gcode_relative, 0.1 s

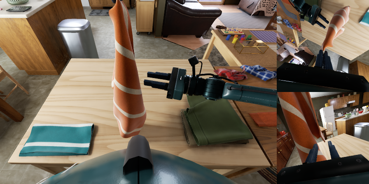R 461 -38 1101, 31 95 -7, 95 -31 0, 34. L 440 46 1355, 46 -26 -85, -1 95 -30, 4. Base. Head 0 48. Camera 108 0 1421, 67 0 -74, 0 -100 0

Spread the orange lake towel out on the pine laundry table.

T1 G91 G1 X1.7 Y6.6 Z-0.9
T2 G91 G1 X0.0 Y0.0 Z0.0 A0.0 B0.0 C0.0 S0.0
